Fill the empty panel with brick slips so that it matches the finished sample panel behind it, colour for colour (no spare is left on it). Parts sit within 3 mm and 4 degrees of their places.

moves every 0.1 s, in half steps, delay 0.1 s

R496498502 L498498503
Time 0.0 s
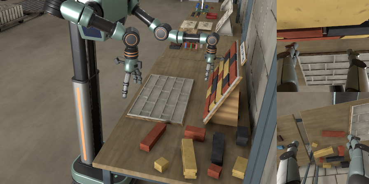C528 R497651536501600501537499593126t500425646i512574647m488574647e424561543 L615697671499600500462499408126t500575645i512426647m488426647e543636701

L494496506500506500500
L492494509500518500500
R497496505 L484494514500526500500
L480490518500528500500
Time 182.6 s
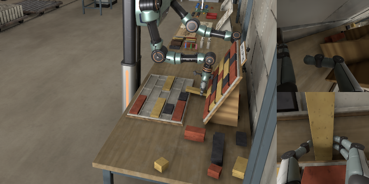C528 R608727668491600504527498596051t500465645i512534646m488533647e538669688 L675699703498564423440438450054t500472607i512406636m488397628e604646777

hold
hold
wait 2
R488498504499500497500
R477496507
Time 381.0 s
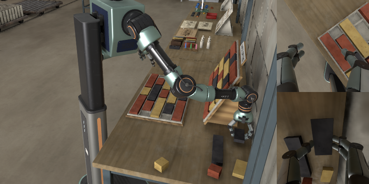C528 R630721544501600499596498473044t500470645i512531647m488530646e552649534 L521697722529591529558507419102t500560646i512441647m488441647e434669678

R406468459
R397472472
R394478489
R392484509
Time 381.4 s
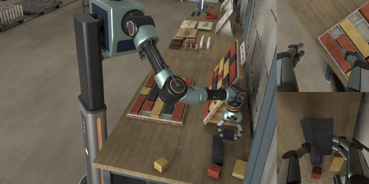C528 R612715536502600499596498473044t500470645i512531647m488530646e538639511 L521697721529591529558507419102t500560646i512441647m488441647e434669678

R391486525
R397492542
R399494553
R412496556
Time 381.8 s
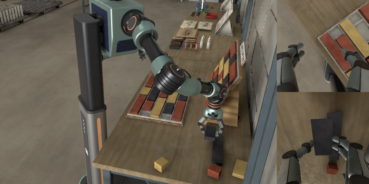C528 R593713539502600499596498473043t500470645i512530647m488530646e534618497 L521697722529591529558507419102t500560646i512441647m488441647e434669678

R426496556
R443498547
R455498538
R467498531
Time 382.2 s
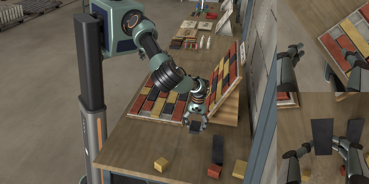C528 R575713551501600499596498473043t500470645i512530647m488530646e530618495 L521697722529591529558507419102t500560646i512441647m488441647e434669678

R476500523
R486500515
hold
hold
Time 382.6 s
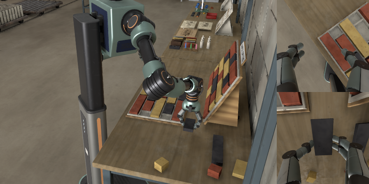C528 R569714556501600499596499473043t500470645i512530647m488530646e524626497 L521697722529591529558507419102t500560646i512441647m488441647e434669678

hold
hold
B499501501
B495507510
R497496501 B488517526
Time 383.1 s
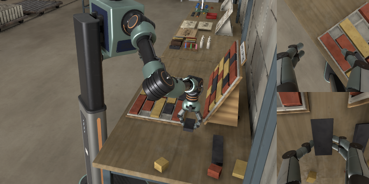C528 R570714556501600500596499473043t500470645i512530647m488530646e524627497 L521697722529591529558507419102t500560646i512441647m488441647e434669678

B480529543
B473538556
B468543564
B468542564
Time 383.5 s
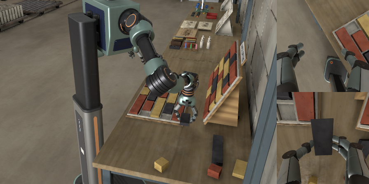C528 R564714574501600500599499484043t500470645i512530647m488530646e525626510 L497697733525591532567508426102t500560646i512441647m488441647e414669681

B472538558
B479529544
B487518529
hold
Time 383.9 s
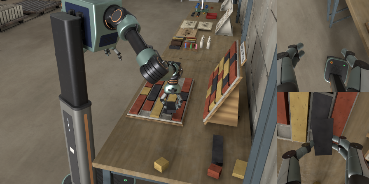C528 R550713598502600499600498499043t500470645i512530647m488530646e523626530 L460697745521591535577507437102t500560646i512441647m488441647e387669679

hold
hold
hold
hold
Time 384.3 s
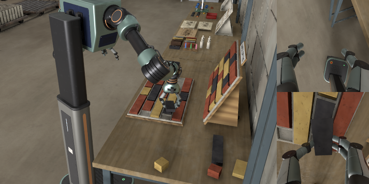C528 R550714602501600500600499503043t500470645i512530647m488530646e523626532 L454697746519591536579507439102t500560646i512441647m488441647e384669679

hold
hold
hold
hold
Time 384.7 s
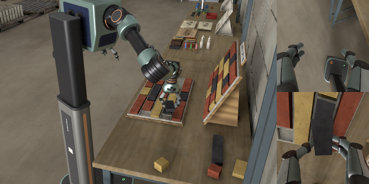C528 R549713602501600500600499503043t500470645i512530647m488530646e523626532 L454697746519591536579507439102t500560646i512441647m488441647e384669679

hold
R502498513500502500500
R505498531500506500500
R509498547500508500500
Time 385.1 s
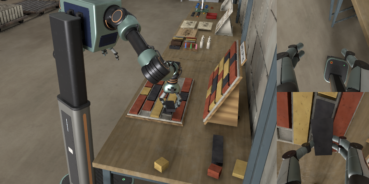C528 R550714602501600500600499503043t500470645i512530647m488530646e522628533 L454697746519591536579508439102t500560646i512441647m488441647e384669679

R515498560501508498500
R521498581501508498500
R524498595498508499500
R522498602498510499500
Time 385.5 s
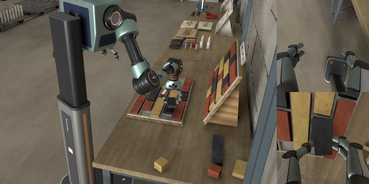C528 R553714615501600500600499496043t500470645i512530647m488530646e512651547 L454697746519591536579507439102t500560646i512441647m488441647e384669679

R521498607500510500500
R521498604500510500500
R520496601501510498500
R522496598501510498500
